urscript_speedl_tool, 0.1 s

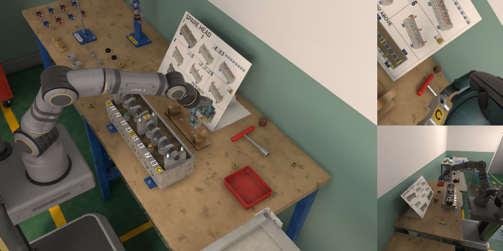R 61 923 932, 6 99 -9, 81 1 59, 45, tips 13 0 105, 13 76 105, 5 38 53. Base. Camera 1101, 1 72 70, 100 -2 0

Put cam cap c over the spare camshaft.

speedl(in_tool([-0.004, -0.004, -0.078, 0.00, 0.00, 0.00]), a=5)
rq_move(161)
set_thumb([0.000, 0.000, 0.000])
set_index([0.000, 0.000, 0.000])
set_middle([0.000, 0.000, 0.000])
set_base([0.000, 0.000, 0.00])
